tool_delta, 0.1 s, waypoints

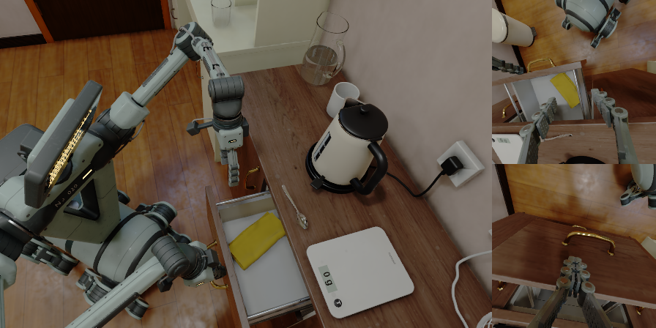R -9 819 195, 37 92 11, -29 0 96, 0. L 6 700 427, 6 98 -20, -28 21 94, 70. Camera 1563, 6 84 54, 100 -7 0

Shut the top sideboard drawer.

R440499525500492500501 L499500500500500500500
